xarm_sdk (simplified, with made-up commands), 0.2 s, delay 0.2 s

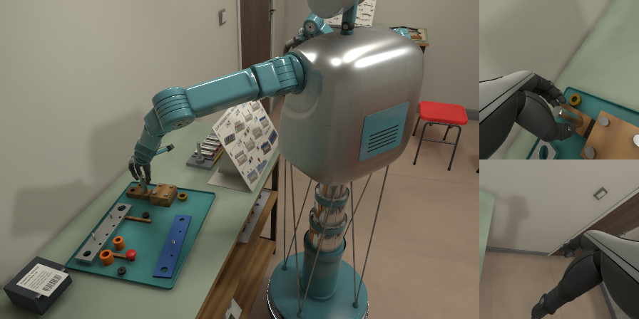R 516 -180 331, 0 0 -100, 100 0 0, 96, tips 15 -12 123, 21 106 124, 4 106 125. L 366 604 91, 0 0 -100, -94 -34 0, 38, tips 15 -21 124, 24 -73 125, 7 -74 125. Base. Camera -749 801 898, 72 -40 -57, -50 -87 -3
right.set_servo_cartesian([515.5, -180.5, 330.6, 179.9, -0.1, 90.1])
right.set_gripper_position(850)
right.move_thumb(15.1, -11.9, 123.1)
right.move_index(21.2, 105.6, 124.3)
right.move_middle(4.1, 106.2, 125.3)
left.set_servo_cartesian([366.1, 603.7, 91.1, 180.0, -0.1, -70.3])
left.set_gripper_position(333)
left.move_thumb(14.5, -20.7, 124.1)
left.move_index(24.3, -73.0, 125.4)
left.move_middle(6.7, -73.5, 125.3)
base.move(0.0, 0.0, 0.0)

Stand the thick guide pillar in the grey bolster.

right.set_servo_cartesian([515.4, -180.6, 330.7, 179.9, -0.1, 90.1])
left.set_servo_cartesian([366.2, 604.1, 90.8, 180.0, -0.1, -70.7])
left.set_gripper_position(303)
left.move_thumb(15.5, -22.7, 124.1)
left.move_index(23.3, -70.0, 125.3)
left.move_middle(6.7, -70.5, 125.3)
